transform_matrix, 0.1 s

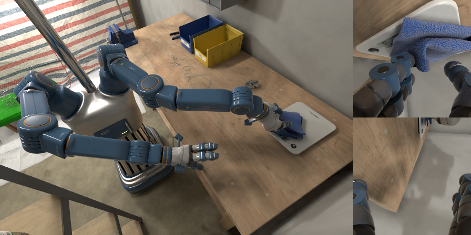R 633 290 87, 48 82 -32, 16 28 95, 115, tips 0 -71 116, 15 71 117, -15 70 117. L 656 614 72, 38 66 -65, -84 53 5, 38, tips 0 54 116, 15 -6 119, -15 -7 119. Camera 825 170 642, -58 18 -80, 47 87 -14
right matrix: -0.865 0.157 0.477 0.633 0.502 0.278 0.819 0.290 -0.004 0.948 -0.320 0.087; gripper: 0.115; thumb: 0.000 -0.071 0.116; index: 0.015 0.071 0.117; middle: -0.015 0.070 0.117
left matrix: -0.378 -0.844 0.382 0.656 -0.528 0.535 0.660 0.614 -0.761 0.047 -0.648 0.072; gripper: 0.038; thumb: 0.000 0.054 0.116; index: 0.015 -0.006 0.119; middle: -0.015 -0.007 0.119

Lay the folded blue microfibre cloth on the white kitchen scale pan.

right matrix: -0.865 0.157 0.477 0.633 0.502 0.278 0.819 0.290 -0.004 0.948 -0.319 0.087; thumb: 0.000 -0.072 0.116; middle: -0.015 0.071 0.117
left matrix: -0.355 -0.854 0.381 0.656 -0.541 0.520 0.660 0.614 -0.762 0.028 -0.647 0.070
